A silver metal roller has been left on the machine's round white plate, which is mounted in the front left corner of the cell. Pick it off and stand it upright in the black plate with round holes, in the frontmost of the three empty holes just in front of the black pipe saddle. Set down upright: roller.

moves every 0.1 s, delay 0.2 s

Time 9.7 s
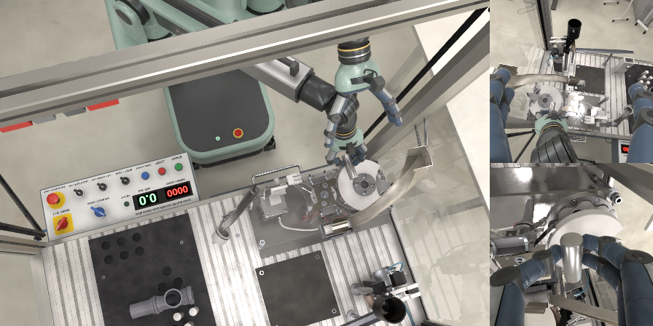C576 R574801326526592471594483530018t500483645i512518647m488518647e537748358 L564720324523566429406495466126t500575645i512426647m488426647e544697384

R463478476501525487500
R462479477501527485500
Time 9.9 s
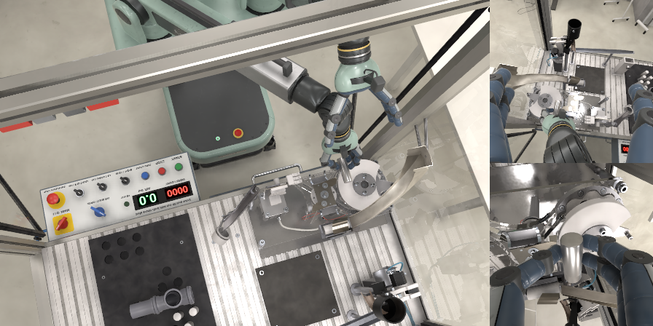C576 R569797323527591469595479521018t500483645i512518647m488518647e531746357 L564720324523566429406495466126t500575645i512426647m488426647e544697384

R462482477501527485500
R461484477502527484500
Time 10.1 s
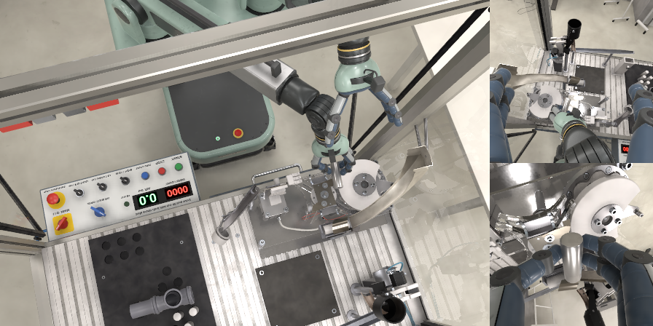C576 R562793318529589465595471506018t500483645i512518647m488518647e524744355 L564720324523566429406495466126t500575645i512426647m488426647e544697384

R461487477502527484500
R460489477503527484500
